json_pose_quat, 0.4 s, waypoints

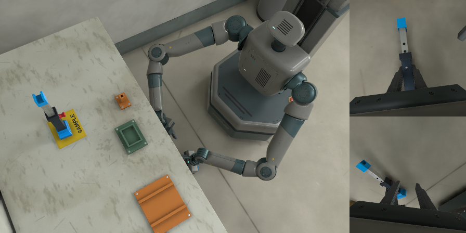R 611 -79 130, -12 38 -92, -95 -31 0, 55. L 663 56 29, 38 -23 -90, -51 -86 1, 30. Base. Camera 1059 330 1914, -29 -27 -92, -77 64 6
{"right": {"position": [0.611, -0.079, 0.130], "rotation": [0.121, -0.791, 0.576, 0.165], "gripper": 0.055}, "left": {"position": [0.663, 0.056, 0.029], "rotation": [0.064, 0.939, -0.256, 0.220], "gripper": 0.030}, "base": [0.000, 0.000, 0.000]}

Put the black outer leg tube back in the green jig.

{"right": {"position": [0.611, -0.078, 0.130]}, "left": {"position": [0.608, 0.035, 0.030], "rotation": [0.111, 0.858, -0.459, 0.200], "gripper": 0.019}}
